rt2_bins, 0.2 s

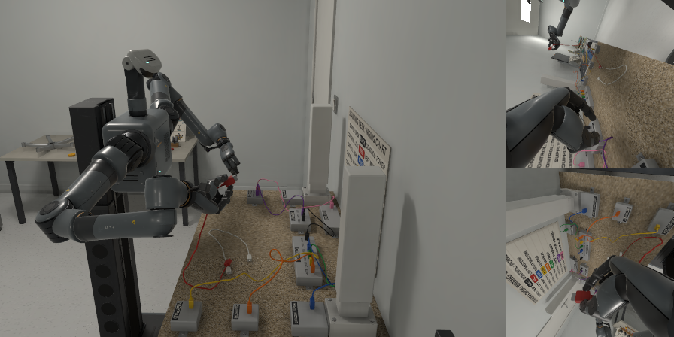R 396 -413 410, 45 86 24, 21 16 -96, 7, tips 16 29 124, 25 59 125, 6 45 64, -14 43 56. L 371 320 179, 55 -11 -83, -3 99 -15, 10, tips 17 -28 124, 25 -65 125, 6 -44 75, -13 -40 66. Base. Camera 497 -1399 808, -3 94 -34, 100 3 0

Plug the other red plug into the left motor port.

0 136 159 131 128 128 141 255 129 131 127 128 125 126 128 128 128 128 128 128 128 128 128 128 128 128 229 128 128 128 128 128 128 128 128 128 128 128 128 128 128 128
